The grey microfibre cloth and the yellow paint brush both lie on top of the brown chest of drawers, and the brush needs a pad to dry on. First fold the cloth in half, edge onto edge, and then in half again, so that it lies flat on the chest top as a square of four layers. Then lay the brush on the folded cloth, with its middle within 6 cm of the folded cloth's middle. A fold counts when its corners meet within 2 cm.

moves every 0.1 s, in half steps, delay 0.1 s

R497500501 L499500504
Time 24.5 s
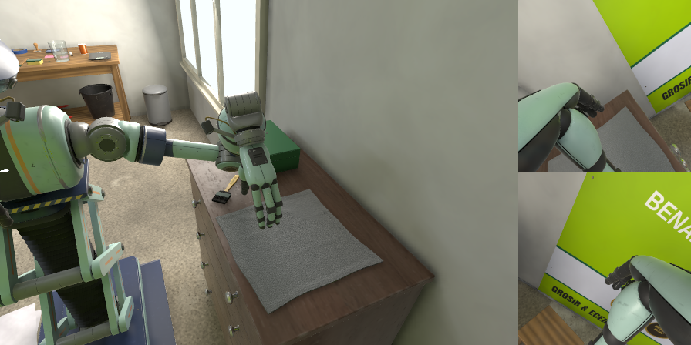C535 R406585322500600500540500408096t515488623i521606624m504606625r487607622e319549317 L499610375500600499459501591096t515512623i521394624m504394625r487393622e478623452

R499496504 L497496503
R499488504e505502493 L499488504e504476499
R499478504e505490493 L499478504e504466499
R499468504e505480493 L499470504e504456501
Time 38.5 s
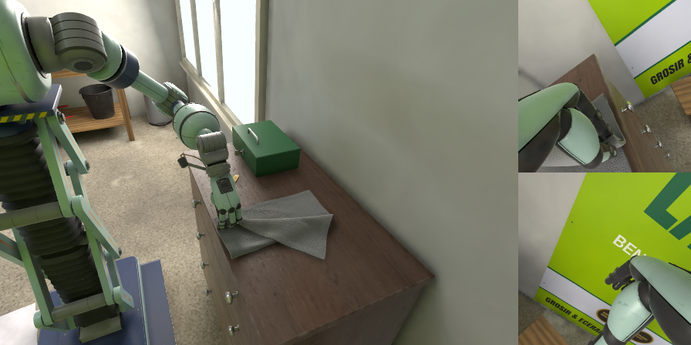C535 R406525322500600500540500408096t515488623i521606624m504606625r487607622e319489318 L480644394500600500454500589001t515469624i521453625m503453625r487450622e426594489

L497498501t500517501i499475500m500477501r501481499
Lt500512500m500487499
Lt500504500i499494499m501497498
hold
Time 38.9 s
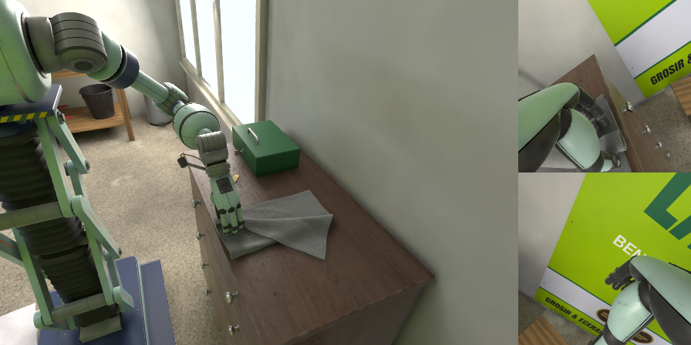C535 R406525322500600500540500408096t515488623i521606624m504606625r487607622e319489318 L480644394500600500454500589041t515482624i521426626m504425626r488426622e426595489

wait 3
L499498504
L499496504
L499494502
L499492502
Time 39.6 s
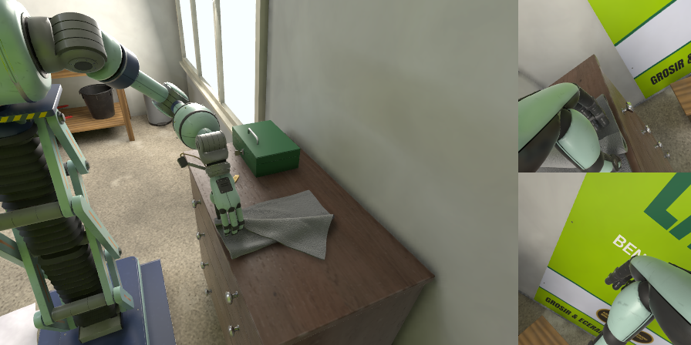C535 R406525322500600500540500408096t515488623i521606624m504606625r487607622e319489318 L480644394500600500454500589043t515482625i521424625m504424625r488424622e426594489

L499492502
L501488503
L506478500
L515466499
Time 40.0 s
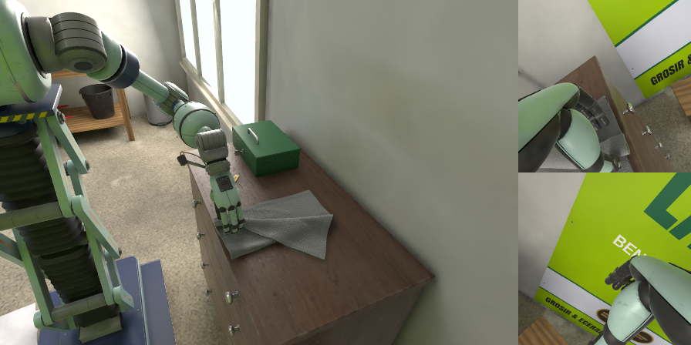C535 R406525322500600500540500408096t515488623i521606624m504606625r487607622e319489318 L480642393500600500454500589043t515482625i521424625m504424625r488424622e427594489

L530454494
L548452490
L576464483e582496451
L596480475500502500500
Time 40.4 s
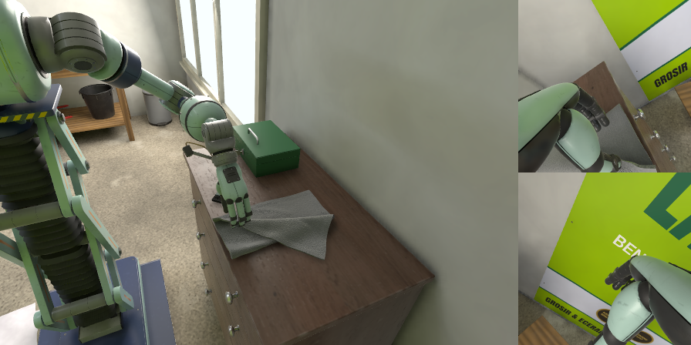C535 R406525322500600500540500408096t515488623i521606624m504606625r487607622e319489318 L486634392500600500454500589043t515482625i521424625m504424625r488424622e434592487

L606492472
L608498473498502499500
L605500474498502499500
L603500473
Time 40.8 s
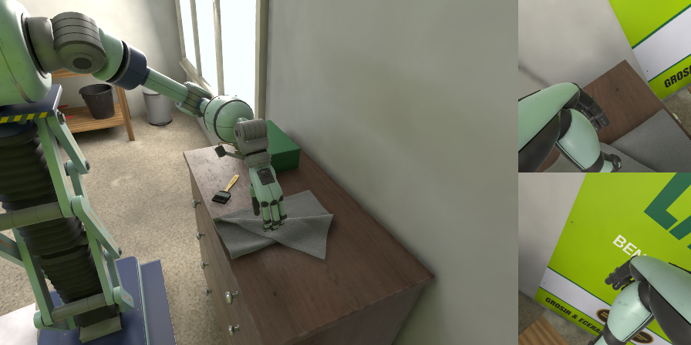C535 R406525322500600500540500408096t515488623i521606624m504606625r487607622e319489318 L508631386499600500455500589043t515482625i521424625m504424625r488424622e450589477

L603500473500502500500
L598506476501504498500
L584516479
L563532484
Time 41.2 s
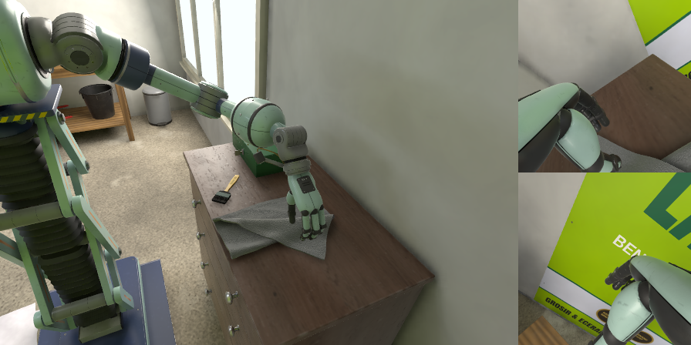C535 R406525322500600500540500408096t515488623i521606624m504606625r487607622e319489318 L530632380499600500457499590043t515482625i521424625m504424625r488424622e464584464

L541544491
L525550496
L511542498
L504524499
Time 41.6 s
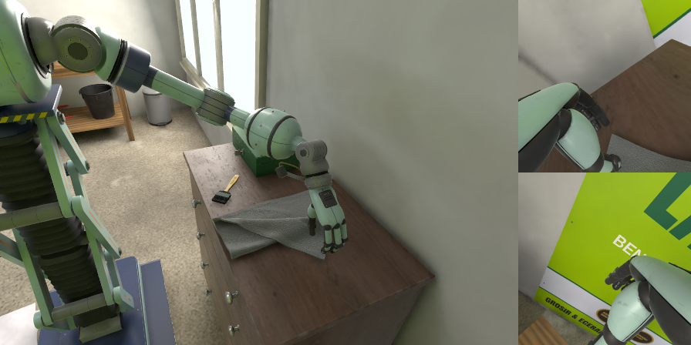C535 R406525322500600500540500408096t515488623i521606624m504606625r487607622e319489318 L541640377500600500457499590043t515482625i521424625m504424625r488424622e468584452

L499512502
L497504503
hold
hold
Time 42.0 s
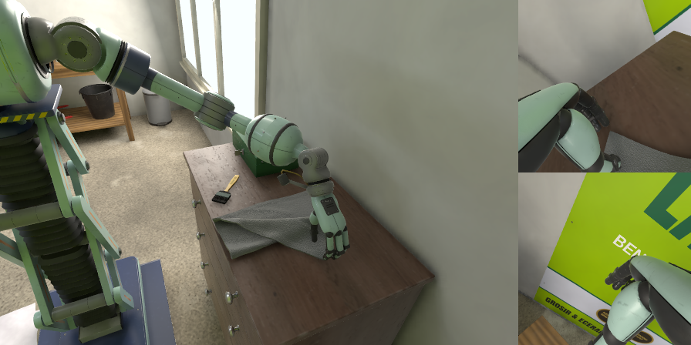C535 R406525322500600500540500408096t515488623i521606624m504606625r487607622e319489318 L542643376500600500457500590043t515482625i521424625m504424625r488424622e468586450

hold
hold
L496498505
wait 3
L499504504
L501512503497502501500
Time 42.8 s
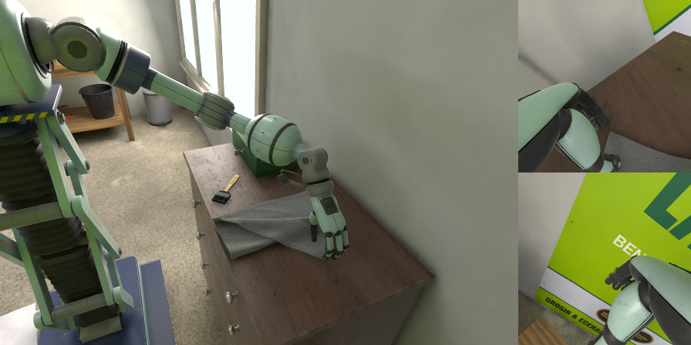C535 R406525322500600500540500408096t515488623i521606624m504606625r487607622e319489318 L542643376500600500457500590043t515482625i521424625m504424625r488424622e468586450

L499516502
L497516503500500500500
L497512503
L497508503t500497500i500501500m500501500r500501500
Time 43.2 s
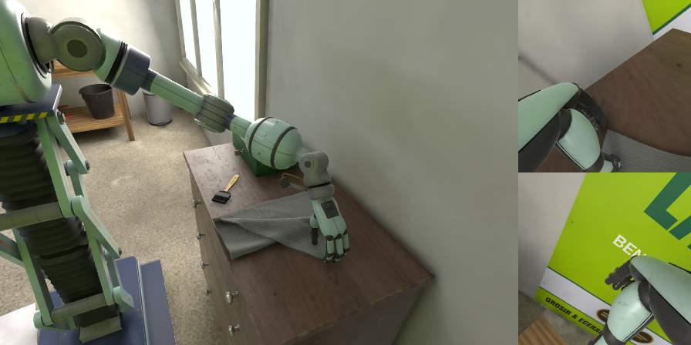C535 R406525322500600500540500408096t515488623i521606624m504606625r487607622e319489318 L543646376500600499458500591043t515482625i521424625m504424625r488424622e468587448

L496506505t500493500i500505500m500504500r500505500
L496506505
L497508503i500505500m500504500r500505500
Lt500494500i500506500m500504501r500505500
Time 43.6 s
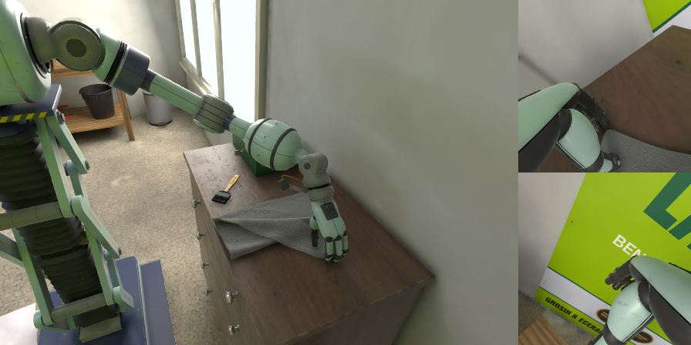C535 R406525322500600500540500408096t515488623i521606624m504606625r487607622e319489318 L543647376500600500458500591037t515480625i521428626m504427625r488428622e468587447

Lt500494500m500504501r500505500
L496510505t500498500i501506500m500505500r500505500
Lt500499499i501506500m500506499r500505500
Li500506499m500506499r500505500
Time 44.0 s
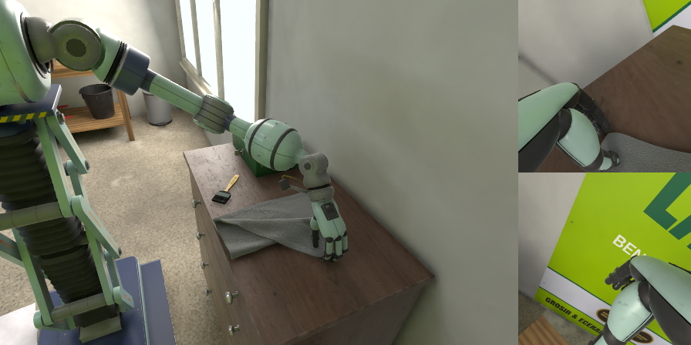C535 R406525322500600500540500408096t515488623i521606624m504606625r487607622e319489318 L543647376500600500458500591029t515478625i521434626m504432626r488434622e468587447

Li500506500m500505500r500505500
Li500505500m500505500r500505500
Lt500499500i500504500m500505500r500505500
Li500506500m500505500r500505500
